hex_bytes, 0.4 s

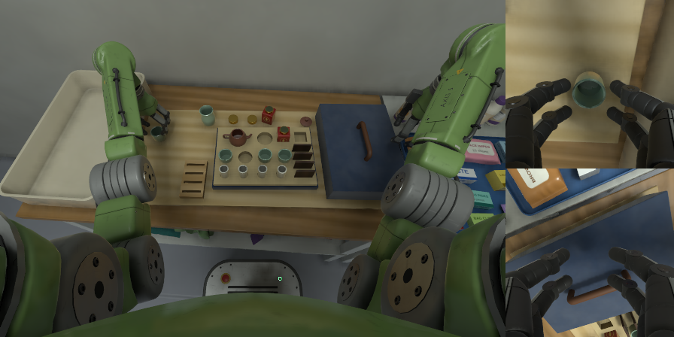R 421 520 388, 0 100 0, -40 0 -92, 44, tips 18 -30 147, 18 30 147, -18 30 147, -18 -30 147. L -329 617 480, 1 100 -1, -100 1 0, 44, tips 18 30 146, 18 -30 146, -18 -30 146, -18 30 146. Base. Head 0 62. Camera 683, 0 88 47, 100 0 0

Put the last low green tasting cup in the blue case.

800800800800800800A6D80080080080080080080080080080080080080F8068D3800800800A6A800800800800800800800800800800800800800800800800800
